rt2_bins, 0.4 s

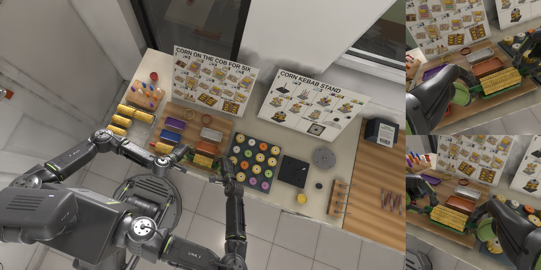R 399 -382 51, 0 46 -89, 100 4 2, 10, tips 9 33 123, 22 57 124, 7 59 125, -10 43 56, -22 42 51. L 396 -246 44, 3 -38 -92, -100 -4 -2, 10, tips 10 -35 123, 23 -60 124, 6 -59 125, -10 -43 56, -22 -42 51. Base. Camera 238 -374 1159, 25 9 -96, 34 -94 0

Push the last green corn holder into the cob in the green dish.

0 129 116 128 128 128 128 255 122 108 137 129 136 131 129 139 133 128 128 128 128 128 128 128 140 129 128 128 128 255 123 148 137 129 120 131 129 118 133 128 128 128 128 128 128 128 128 128
